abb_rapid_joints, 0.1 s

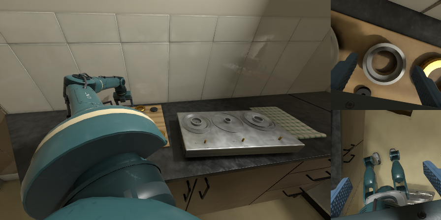R joints 140 21 -97 70 -47 115 -124, 403 -107 479, 0 0 -100, 0 -100 0, 110. L joints 73 104 -97 53 103 -62 22, 161 825 57, 6 22 -97, 96 -28 0, 84. Torso joints 408. Base. Head 60 34. Camera 73 77 494, 41 72 -56, 87 -50 0
T_ROB_R: MoveAbsJ [140.2,20.9,-97.4,70.5,-47.5,114.7,-123.8], vmax, fine, tool0;
T_ROB_R: g_MoveTo 110.0;
T_ROB_L: MoveAbsJ [72.6,104.4,-97.1,53.3,103.2,-61.7,22.0], vmax, fine, tool0;
T_ROB_L: g_MoveTo 84.1;
Set_torso [408.0];
Set_base [0.0,0.0,0.0];
Set_head [60.2,34.3];

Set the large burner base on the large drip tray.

T_ROB_L: MoveAbsJ [72.7,103.7,-99.3,52.8,104.6,-60.1,21.6], vmax, fine, tool0;
Set_base [0.0,-0.1,0.0];
